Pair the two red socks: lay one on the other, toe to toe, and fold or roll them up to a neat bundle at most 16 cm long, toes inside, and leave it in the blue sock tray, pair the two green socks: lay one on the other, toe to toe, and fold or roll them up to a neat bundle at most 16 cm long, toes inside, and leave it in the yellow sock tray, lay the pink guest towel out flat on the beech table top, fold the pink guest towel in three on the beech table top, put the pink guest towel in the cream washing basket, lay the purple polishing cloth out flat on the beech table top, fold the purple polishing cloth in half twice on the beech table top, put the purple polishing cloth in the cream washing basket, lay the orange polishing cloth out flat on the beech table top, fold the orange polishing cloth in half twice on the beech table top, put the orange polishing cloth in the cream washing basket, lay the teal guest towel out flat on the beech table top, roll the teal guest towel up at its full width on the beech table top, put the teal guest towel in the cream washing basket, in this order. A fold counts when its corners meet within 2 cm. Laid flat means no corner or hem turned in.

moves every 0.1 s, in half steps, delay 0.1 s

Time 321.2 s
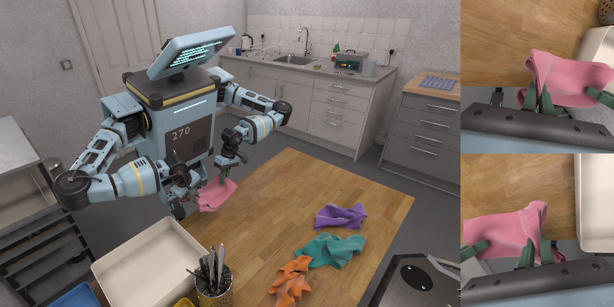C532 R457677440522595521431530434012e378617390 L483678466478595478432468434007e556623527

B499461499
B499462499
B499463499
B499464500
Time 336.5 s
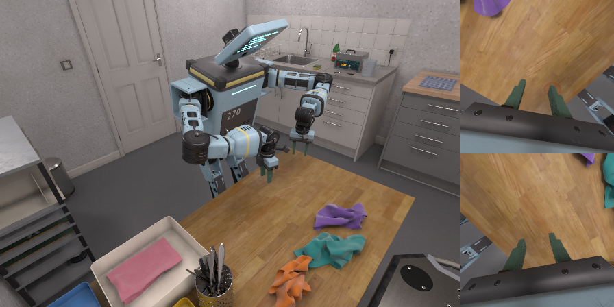C532 R534676470500600500538500407046e466611436 L583677517500600500406500534046e622607582

hold
hold
hold
hold
R500504500 L500504500
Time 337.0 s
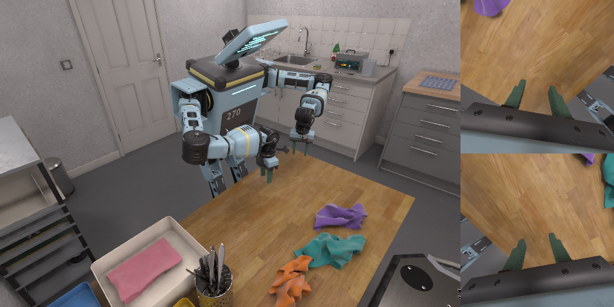C532 R534676470500600500538500407046e466611436 L583677517500600500406500534046e622607582

R499518502502500501500e499538497 L499518502502500501500e504540500
R498536503e500576493 L498536503503500502500e509580501
R496552502502500504500e502600489 L498552503e514604499
R500550500e502598492 L498552499500500500500e513602498
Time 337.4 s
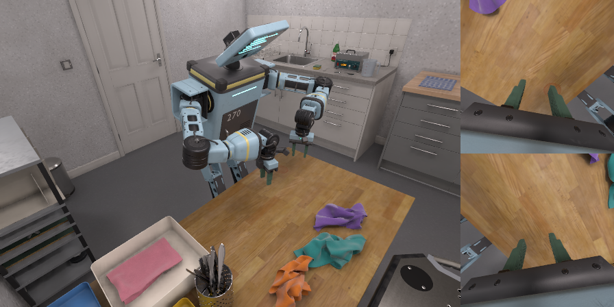C532 R534681471499600501538501407046e466619435 L583681518499600502406498534046e623616582

R500550500e501592494 L500552500e508596498
R500542500e501578494 L500542500e506582497
R501536498e503570495 L501536498e506572497
R501534498498500499500e503566495 L500534500e505568496
